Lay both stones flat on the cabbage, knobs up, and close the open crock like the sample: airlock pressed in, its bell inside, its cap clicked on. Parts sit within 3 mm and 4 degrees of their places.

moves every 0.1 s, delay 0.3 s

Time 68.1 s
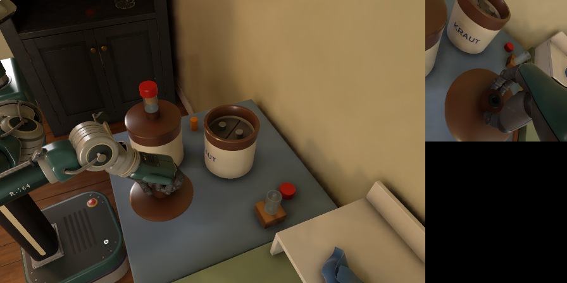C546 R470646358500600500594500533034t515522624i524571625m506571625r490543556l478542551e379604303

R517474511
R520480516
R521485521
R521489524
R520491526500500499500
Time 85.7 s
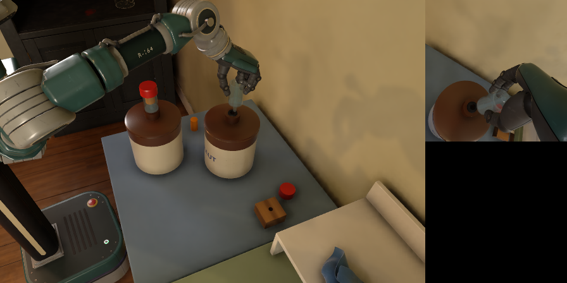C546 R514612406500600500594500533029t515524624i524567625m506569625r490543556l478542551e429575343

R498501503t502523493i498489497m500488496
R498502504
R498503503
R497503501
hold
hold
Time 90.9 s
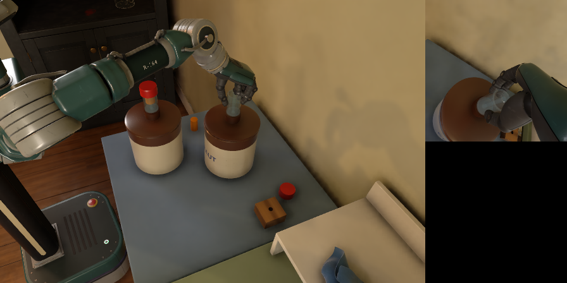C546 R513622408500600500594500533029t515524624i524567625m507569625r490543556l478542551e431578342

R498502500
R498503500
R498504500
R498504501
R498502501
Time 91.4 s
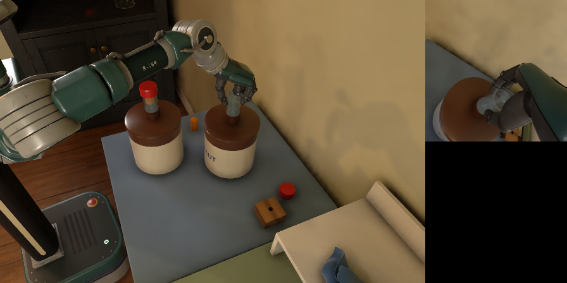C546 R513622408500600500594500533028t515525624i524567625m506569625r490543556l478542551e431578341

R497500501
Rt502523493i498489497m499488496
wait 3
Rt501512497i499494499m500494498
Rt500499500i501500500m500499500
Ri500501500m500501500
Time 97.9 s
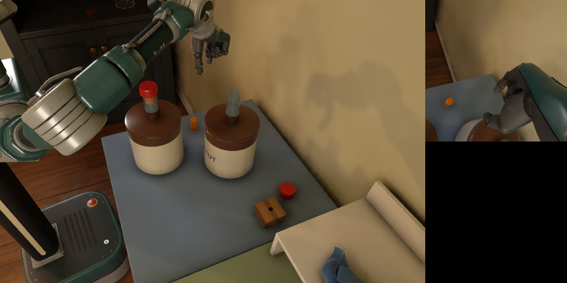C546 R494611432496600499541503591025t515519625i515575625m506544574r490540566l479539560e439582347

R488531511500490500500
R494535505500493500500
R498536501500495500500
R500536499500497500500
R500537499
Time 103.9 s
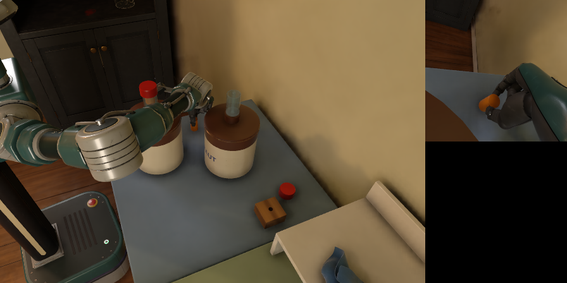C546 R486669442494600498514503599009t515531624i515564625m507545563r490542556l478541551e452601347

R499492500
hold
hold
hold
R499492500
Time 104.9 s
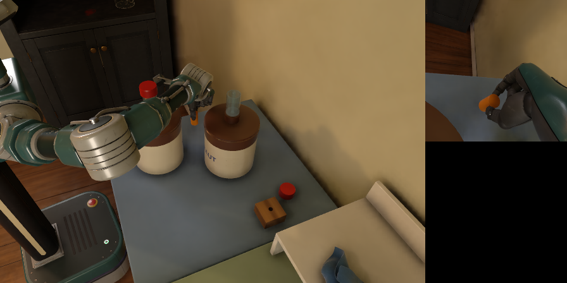C546 R486661441494600498514503599009t515531624i515564625m507545563r490542556l478541551e451599347

R498463500
R497463500
R496463500500501500500
R496464500
R497464500500502500500
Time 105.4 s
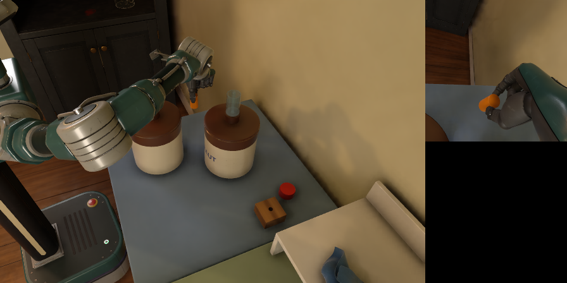C546 R486643441494600498514503599009t515531624i515564625m507545563r490542556l478541551e447593347

R499464500500502500500
R500464500500503500500
R500464499500504500500e497491506
R504466494500508500500e498496502
R510470488500511500500
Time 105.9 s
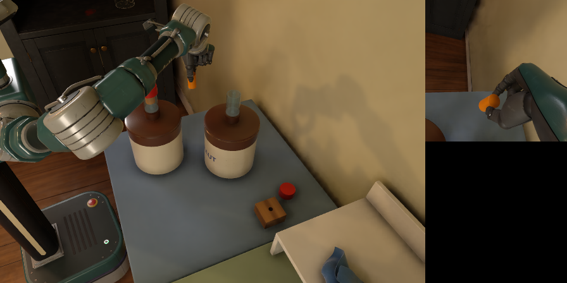C546 R485623441494600498517503599009t515531624i515564625m507545563r490542556l478541551e444587349

R514475482500514500500
R516478479499515500500
R517482478499516500500
R517486478499516499500
R517490478500516499500
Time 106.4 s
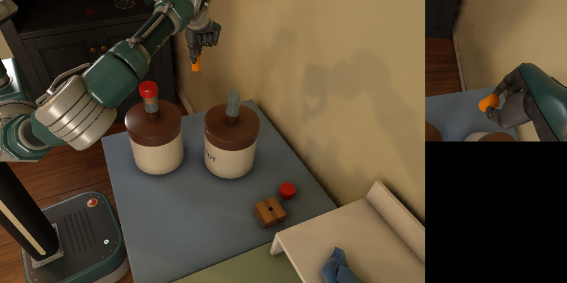C546 R490607436494600500533502594009t515531624i515564625m507545563r490542556l478541551e441583350

R516493479500516500500
R515496480500516500500
R515499480499516499500
R514499481499516499500
R514499482500516500500
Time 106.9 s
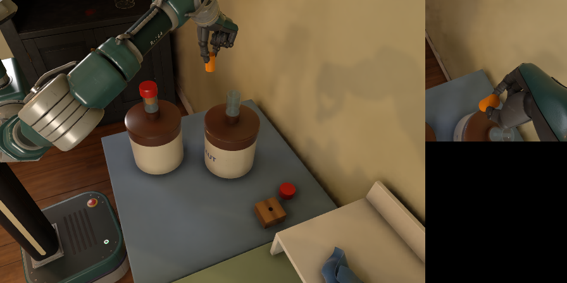C546 R499600424493600501559503581009t515531624i515564625m507545563r490542556l478541551e437580347

R514500482500515500500
R513502482499515499500
R511502484499514499500
R508501487500513500500
R506501490500510500500
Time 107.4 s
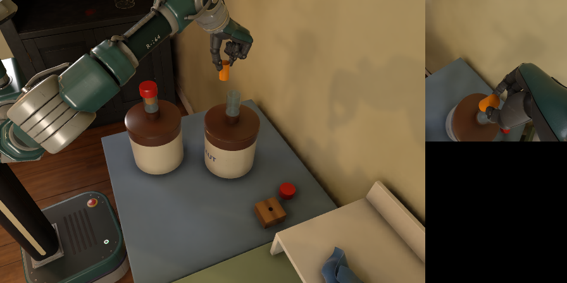C546 R508600414494600503580503560009t515531624i515564625m507545563r490542556l478541551e435579345

R504501494500506500500
R501501497499503499500
hold
hold
R498499501500500500500
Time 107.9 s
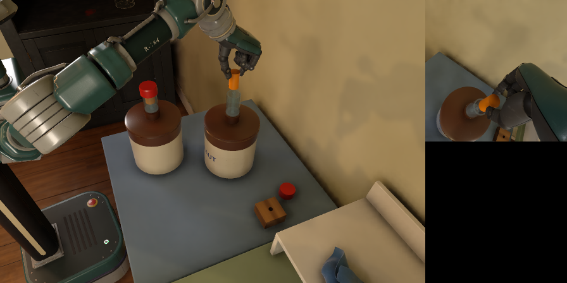C546 R513601407495600504590503543009t515531624i515564625m507545563r490542556l478541551e434578344

hold
R499501501
R500503501
R500507501
R499509501
R498509501
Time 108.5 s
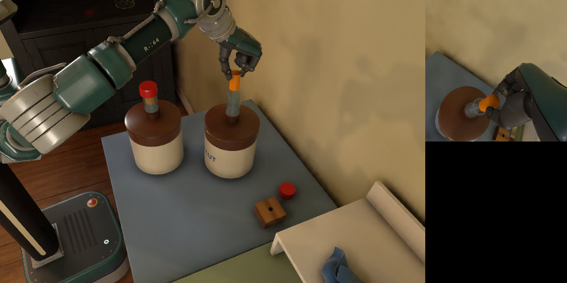C546 R513602407495600503591503541009t515531624i515564625m507545563r490542556l478541551e433578344

R498509500
R498509500
R499509500
R498509500
R498509500
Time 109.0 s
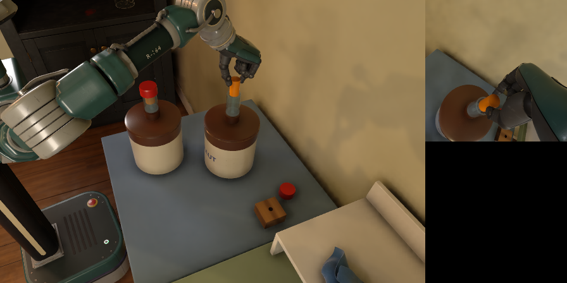C546 R514607407495600503591503541009t515531624i515564625m507545563r490542556l478541551e434580343

R498508500
R498507501
R499505501
R499503501
hold
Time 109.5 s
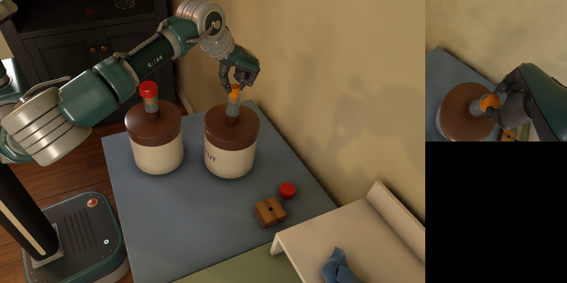C546 R513612407495600503591503541009t515531624i515564625m507545563r490542556l478541551e434582341

R498500500
hold
hold
Rt501511497i502489497r500501499
Rt500504499i500496499r500501500
Rt500499500i500501500r500499500
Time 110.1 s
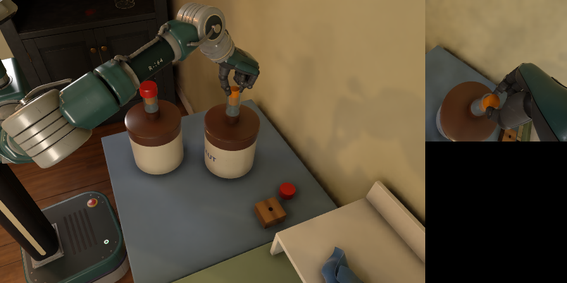C546 R513613407495600503591503541009t515531624i515564625m507545563r490542556l478541551e434582340

Rt500499500i500501500r500499500
Rt500498500i500501500
Rt500498500i500502500
Rt500493500i500506500m500499502r500500502l500499501
Rt500491500i500508500m500499505r500499504l501498503
Rm500498507l500498505
Rm500499507r500499506
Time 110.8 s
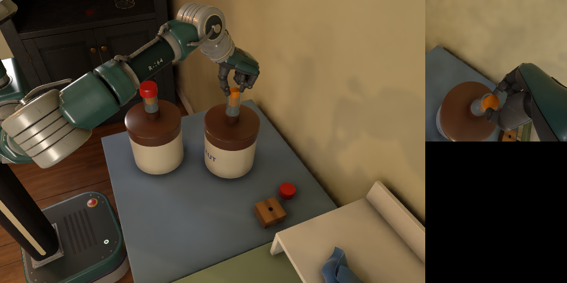C546 R513613407495600503591503541014t515527624i515567625m507545563r491542556l478541551e434582340

Ri500502500m499500506
Rr499500504l501500502
hold
Rm500500501r500500502l500500502
Rl500500502
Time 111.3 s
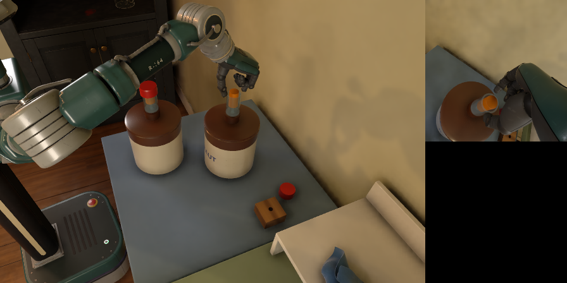C546 R513613407495600503591503541025t515519624i515575625m506543573r491540564l478539556e434582340

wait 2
R499492501
R498485501
R498482501
R498484500
R499491500
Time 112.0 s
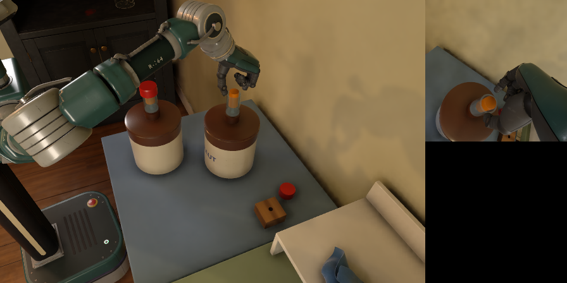C546 R514611407495600503591503541025t515519624i515575625m506543574r490540566l479539559e434582341

hold
R499499500
hold
hold
Rt500496501i501504501m500500504
Rt500487502i501514502m499504521
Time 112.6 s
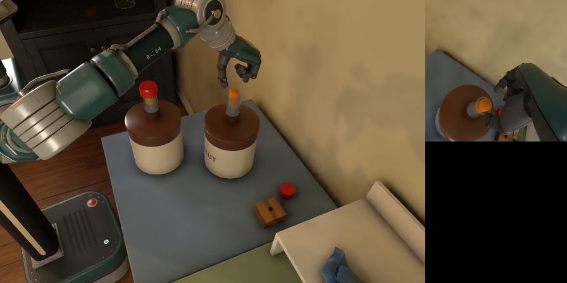C546 R514606407495600503591503541025t515519624i515575625m506543574r490540566l479539559e434580343

Rt500477500i505524500m499525542
Rt501475498i505520499m499549543
Rt501482497i503515497m501556526
Rt500491498i504507498m501535507
Rm501518500
hold
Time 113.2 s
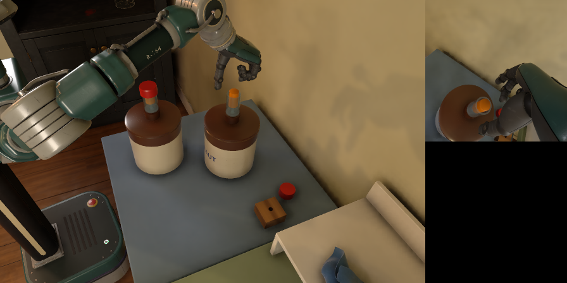C546 R514606407495600503591503541071t515497625i519599626m505567617r490540566l479539559e434580343

hold
R504500495501501500500t500509501i500492501m500494500
R510500488501503500500t500515501i500486501m500487500
R517502481501505500500t500516501i500485501m500487501
R521503477501506499500t500513500i501488500m500487500
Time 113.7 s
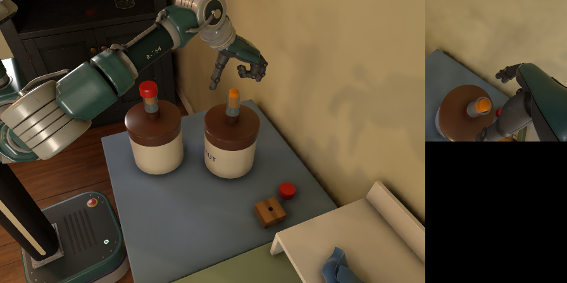C546 R514606407495600503591503541096t515488623i523606624m506606625r490540566l479539559e434580343

R523505474502506499500t500507500i500495500m500494500
R523507474502506499500i500496500m500495500
R524511476501506499500t500503500i500499500m500499500
R525513478501506499500t500508500i500497500m500497500r500500499l500500499
R525516481501506499500t500501500i500499500m501500500r499500500l500500501
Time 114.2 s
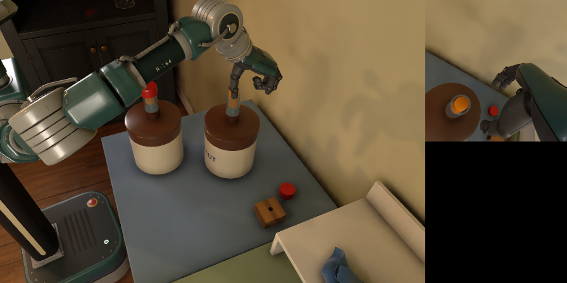C546 R523608397496600507594501534064t515508624i524586625m506588625r490540566l479539559e436583342

R523519483501505499500t500498500m501498500l500500501
R520523485501505499500
R518525486502505499500
R517527487501504499500r501500500
R515529488501503499500
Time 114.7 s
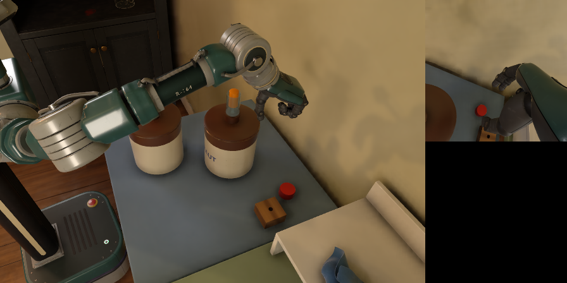C546 R537616386498600509597500524059t515511624i524584625m507586625r490540566l479539560e441588343

R514530489501503500500
R512530490501503500500
R510532493
R508533495500501499500
R505534497
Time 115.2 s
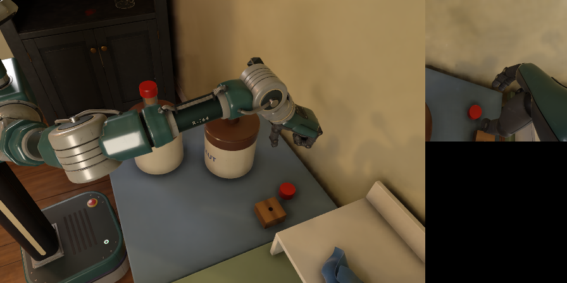C546 R547631379499599512599499517060t515510624i524584625m507585625r490540566l479539560e446595342

R503535498
R502536500
R502537501
R500533501
R499527500
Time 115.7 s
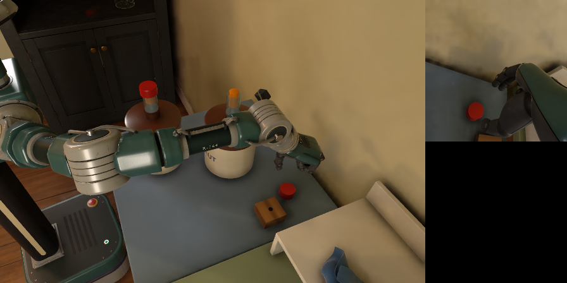C546 R552649376499599512599499515060t515510624i524584625m507585625r490540566l479539560e449602340

R498519500
R498514500
R498506500
hold
hold
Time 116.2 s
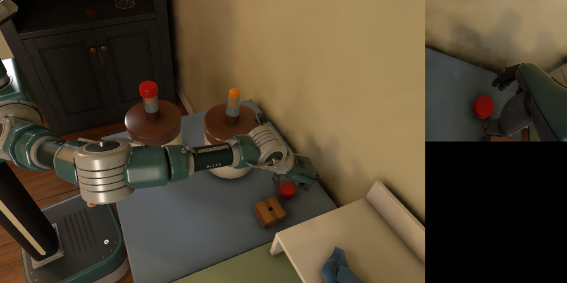C546 R552666376499599512599499515060t515510624i524584625m507585625r490540566l479539560e450608340

R499499501
hold
R498501501
R498503502
R498506502
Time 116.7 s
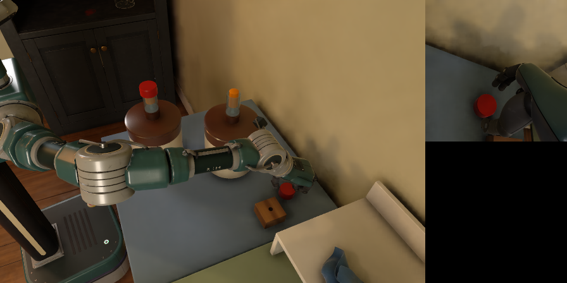C546 R553668376500599512599499515060t515510624i524584625m507585625r490540566l479539560e451608339

R498510501
R498512500
R498511500
R497509501
R498507501
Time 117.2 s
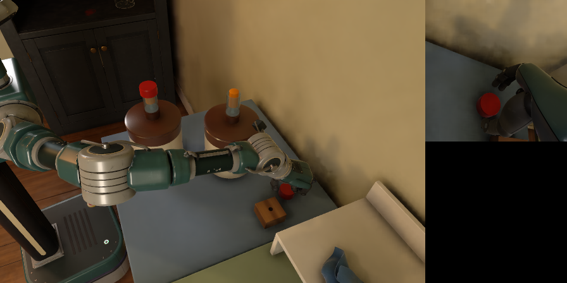C546 R552671376499599512599499515060t515510624i524584625m507585625r490540566l479539560e451609340

R498503501
R499500501
hold
hold
R498499501
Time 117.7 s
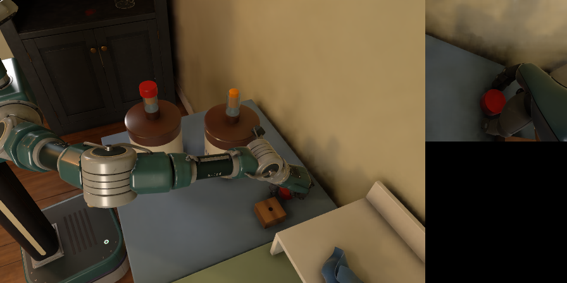C546 R552676377499599512599499515060t515510624i524584625m507585625r490540566l479539560e452611340

Rt500506500i500494500m500494500
Rt500512500i500489500m500489500
Rt500512500i500488500m500488500
Rt500503500i500498500m500498500
Rt501516497i499493499m499493498r500500498l500500498
Rt503532490i498485496m499486495r500500497l501500497
Rt504540485i498479494m499480493
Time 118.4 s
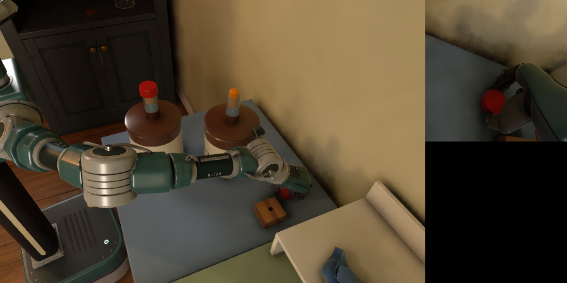C546 R552676377500599512599499515040t515519624i524574626m507574625r490540566l479539560e452611340

Rt504537485i498479494r500500497l501501497
Rt504538485i498477494m500479493r500500497
Rt504535487i498479495m500481494l500500498
Rt503532489i498481495m500482494r500500497l500500498
Rt503528491i498484496m499486495l500500498
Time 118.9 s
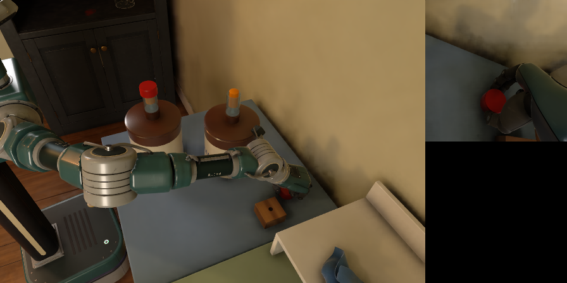C546 R552676377500599512599499515035t515523624i524573625m506574625r491540562l479540556e452611340

Rt502523493i498487497m499488496r499500497l500501498
Rt501520495i499489498m500490497r499501498l500501498
Rt501518496i499490498m500491498r500501498
Rt501518496l500501499
Rr500501499l500501499
